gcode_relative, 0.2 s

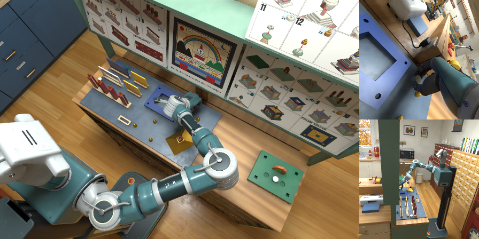R 575 -110 52, 4 -20 -98, 99 16 0, 17, tips 15 30 124, 24 64 126, 7 62 125, -10 41 61, -21 41 55. Base. Camera 184 -367 1027, 30 26 -92, 57 -82 -5

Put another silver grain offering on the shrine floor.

G91 G1 X0.3 Y-26.9 Z11.1 A0.0 B0.0 C1.2 S2.4
